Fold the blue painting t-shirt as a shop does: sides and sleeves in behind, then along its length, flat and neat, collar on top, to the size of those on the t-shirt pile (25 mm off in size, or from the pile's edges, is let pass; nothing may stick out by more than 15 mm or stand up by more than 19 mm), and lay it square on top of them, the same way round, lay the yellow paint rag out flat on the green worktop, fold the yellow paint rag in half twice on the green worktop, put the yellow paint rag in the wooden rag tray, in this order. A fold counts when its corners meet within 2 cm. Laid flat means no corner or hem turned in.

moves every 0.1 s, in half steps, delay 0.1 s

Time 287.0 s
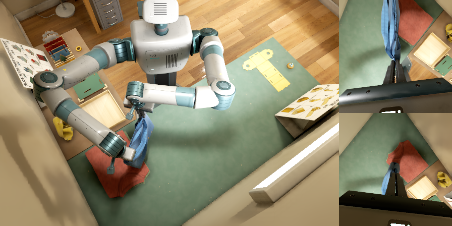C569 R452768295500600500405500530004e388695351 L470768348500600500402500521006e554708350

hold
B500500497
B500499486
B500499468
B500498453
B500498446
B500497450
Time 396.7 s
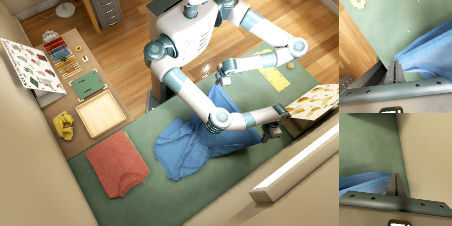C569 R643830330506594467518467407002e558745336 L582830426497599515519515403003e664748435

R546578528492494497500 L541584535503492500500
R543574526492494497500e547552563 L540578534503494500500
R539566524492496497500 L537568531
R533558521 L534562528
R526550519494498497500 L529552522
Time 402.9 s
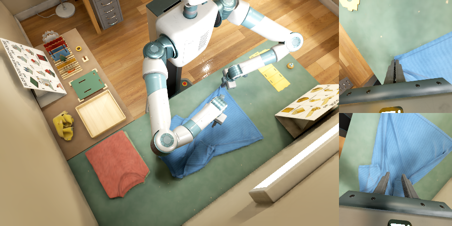C569 R561823356501600500582499443044e495736306 L597857436496599517522517404003e672762457

hold
hold
hold
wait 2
R497500500
hold
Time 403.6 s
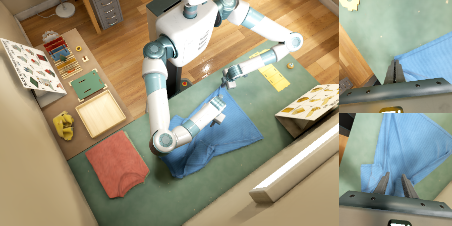C569 R560823356500600500582500443044e495736306 L597857436496599517522517404003e672762457

hold
hold
hold
L501500501 B499500499
L506500500500498500500 B497500498
L510498499 B495499497
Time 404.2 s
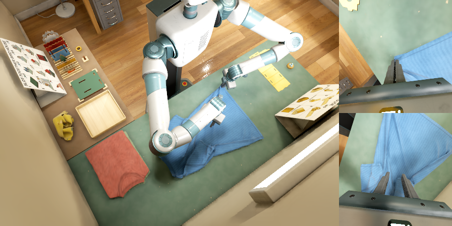C569 R560823356500600500582500443044e494736307 L597857436496599517522517404003e672762458

L511498498500496500500 B493499495
L516498496 B492499494
R499498501 L519498494500496500500 B490499493
L524498494500496500500 B488499492
L527498494500496500500 B487499490
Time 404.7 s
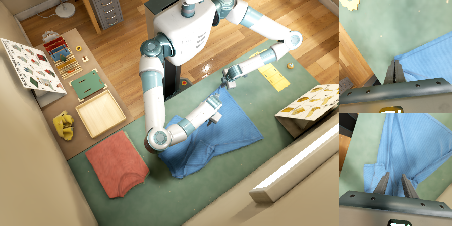C569 R554823358500600500581500441044e487736311 L596857436496598517522517404003e670760460

L530498494499494499500 B486498490
L531498493 B485498489
L534500490500494500500 B484498489
L534498490500494500500 B484499488
L534500490500494500500 B484499488
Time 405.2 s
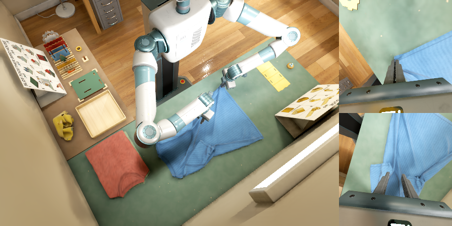C569 R544823362500600500578500438044e474736318 L596857436496599517522517404003e666757465

L536498491500494500500 B484498488
L536500491500494500500 B484498489
L533498491499494499500 B485498489
L530498491499494499500 B486499489
L529498493 B487499490
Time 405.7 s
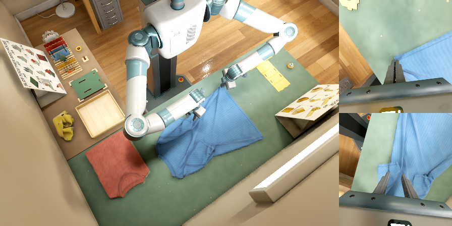C569 R532823368500600500575500434044e462736325 L596857436496599516522517404003e662755469

L527500491500496500500e505486506 B488499492
L526500492500496500500 B489498493
L520498495500496500500 B491499493
L516496496 B493499494
L511498498500498500500 B494499496
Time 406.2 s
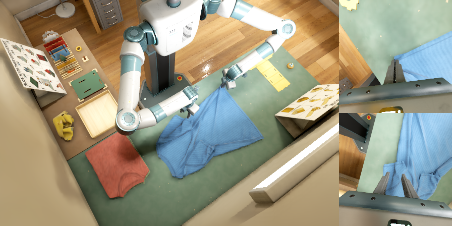C569 R526823371500600500573500432044e454737330 L596857436496599516522517404003e659752471

L509500497
hold
hold
hold
hold
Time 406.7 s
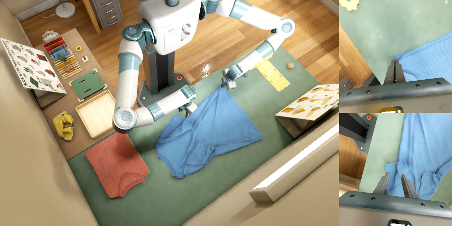C569 R525823371500600500573500432044e453737331 L597857435496599516522517404003e659752471

hold
R487520509500498500503
R477544516500494500497
R467566523500492500500
R465572524500490500500
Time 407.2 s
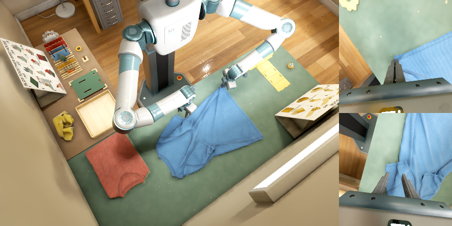C569 R522829373499600500575500434041e452741331 L597857436496599516522517404003e659752472

R465572524500492500500
R465570524500492500497
R467570523499492499500
R468568522499492499500
R477568519501494499500
